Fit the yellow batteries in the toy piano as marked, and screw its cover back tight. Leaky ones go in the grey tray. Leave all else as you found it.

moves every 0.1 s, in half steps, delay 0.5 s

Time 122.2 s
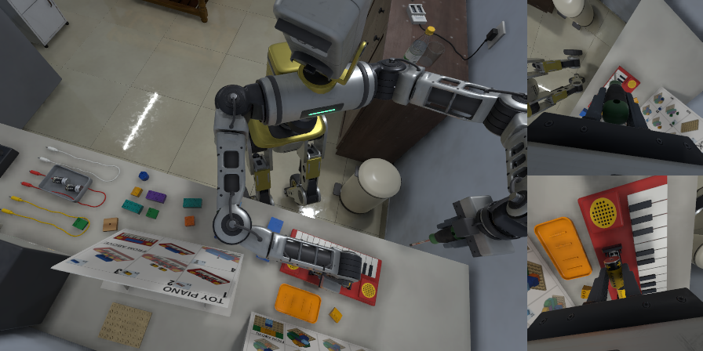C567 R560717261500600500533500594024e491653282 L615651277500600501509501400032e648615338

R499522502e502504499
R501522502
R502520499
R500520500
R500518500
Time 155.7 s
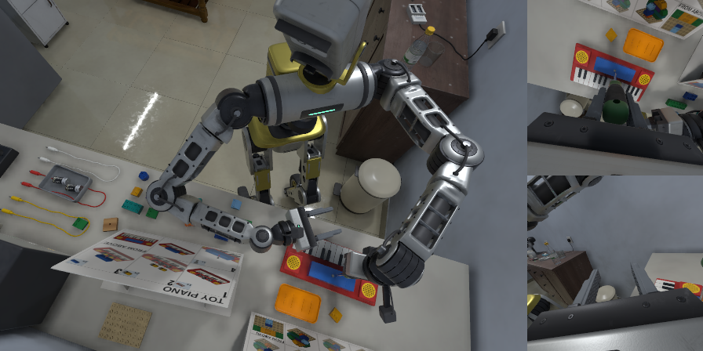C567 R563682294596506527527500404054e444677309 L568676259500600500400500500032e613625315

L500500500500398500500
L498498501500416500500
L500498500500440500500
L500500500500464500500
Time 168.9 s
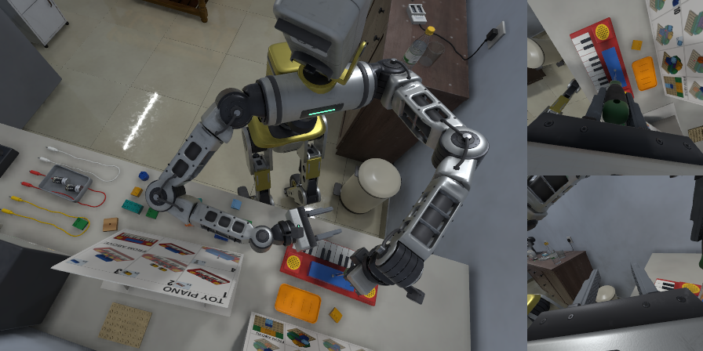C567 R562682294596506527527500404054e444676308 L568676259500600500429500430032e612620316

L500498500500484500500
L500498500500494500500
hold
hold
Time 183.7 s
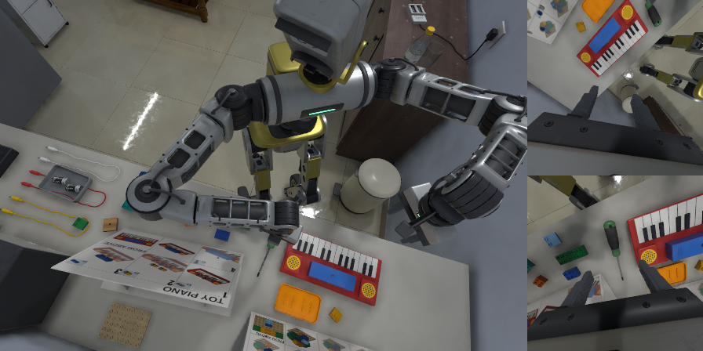C567 R521700286500600500591500459080e450636292 L588650282500600500473500596058e638610332

done
